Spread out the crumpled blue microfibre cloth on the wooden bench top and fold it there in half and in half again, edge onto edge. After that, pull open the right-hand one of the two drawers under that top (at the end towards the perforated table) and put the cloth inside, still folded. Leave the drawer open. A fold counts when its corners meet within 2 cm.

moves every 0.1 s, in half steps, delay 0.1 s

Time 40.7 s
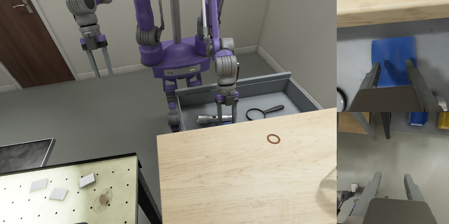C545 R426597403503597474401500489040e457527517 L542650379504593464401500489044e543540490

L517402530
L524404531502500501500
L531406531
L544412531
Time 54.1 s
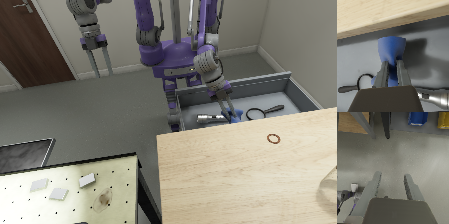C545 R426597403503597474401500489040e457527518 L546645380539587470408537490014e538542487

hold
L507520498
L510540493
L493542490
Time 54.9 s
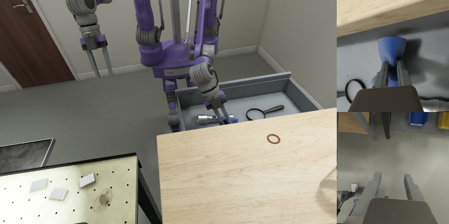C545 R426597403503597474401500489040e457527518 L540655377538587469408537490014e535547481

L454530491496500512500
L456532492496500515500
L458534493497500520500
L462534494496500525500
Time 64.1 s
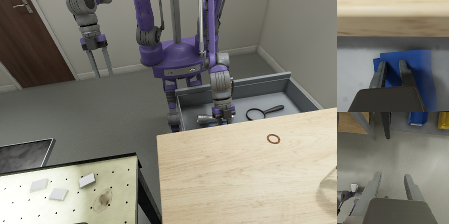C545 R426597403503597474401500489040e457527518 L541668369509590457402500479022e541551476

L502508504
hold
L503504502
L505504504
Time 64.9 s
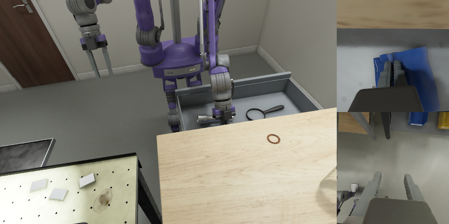C545 R426597403503597474401500489040e457527518 L541668370509590457402500479004e541551476

L505476504500498500500
L503470502
L500470503500498500500
L500482503
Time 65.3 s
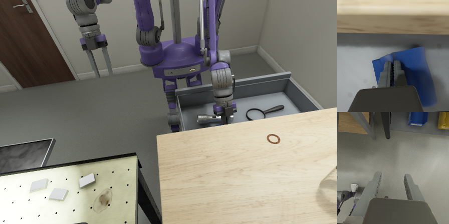C545 R426597403503597474401500489040e457527518 L542663371509590457403500478004e541548479

L500494500
hold
hold
L509500512500486500500
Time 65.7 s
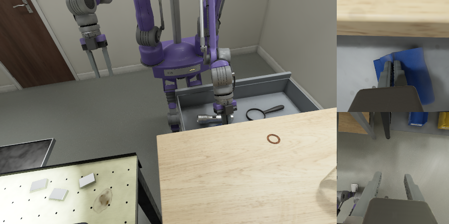C545 R426597403503597474401500489040e457527518 L542662371510590457403500477004e541548480

L517502520500474500500
L514512518500476500500
L507522510501486498500
L503518502501492498500
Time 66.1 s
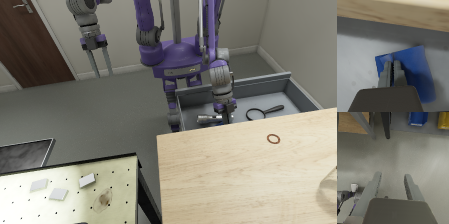C545 R426597403503597474401500489040e457527518 L545664374516590459407500463004e541548479

hold
hold
hold
L503498502500500500521
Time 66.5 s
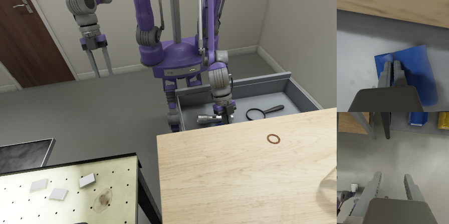C545 R426597403503597474401500489040e457527518 L545665374517590460408500462004e541548479

L506498502
L508498503
L508492503500502500500
L502470507500506500500
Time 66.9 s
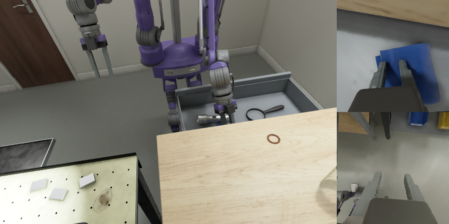C545 R426597403503597474401500489040e457527518 L546664375517590460407500462025e541548480

L496444509502510501500
L485420516503512502500
L477406520504514501500
L466396525504514501500
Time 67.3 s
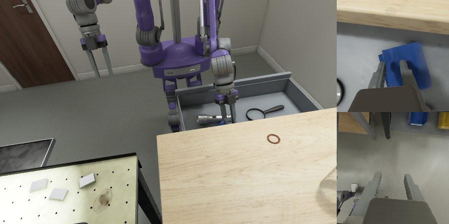C545 R426597403503597474401500489040e457527517 L543649378512591461404500470025e542540490

L458394529506514502500
L454392531506514502500
L454392528504516501500
L457394527504514501500
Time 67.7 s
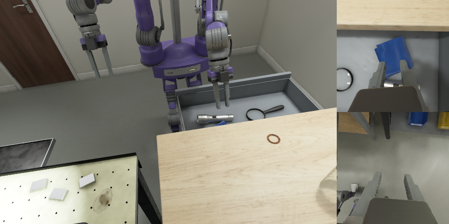C545 R426597403503597474401500489040e457527517 L534626384507593463402500481025e542533504

L458398529506514502500
L465418523504510501500
L475442516503508500500
L488470506
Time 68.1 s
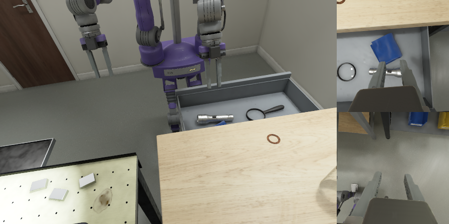C545 R426597403503597474401500489040e457527517 L527608389504594466401500488025e542530511

hold
hold
hold
hold
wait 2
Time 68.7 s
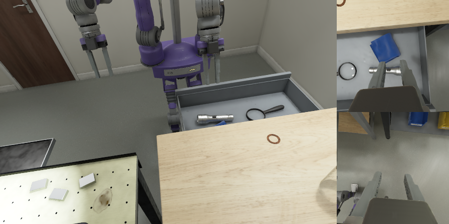C545 R426597403503597474401500489040e457527518 L527607389504594466401500489025e542530511

hold
L499500502
hold
hold
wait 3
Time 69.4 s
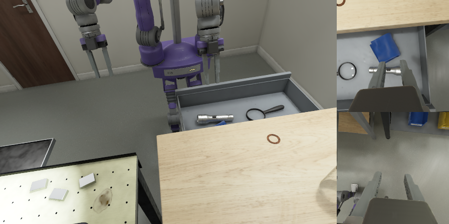C545 R426597403503597474401500489040e457527518 L526607389504594466401500489025e542530511

hold
hold
hold
hold
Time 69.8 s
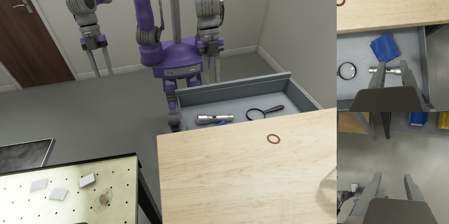C545 R426597403503597474401500489040e457527518 L526607389504594466401500489025e542530511

done
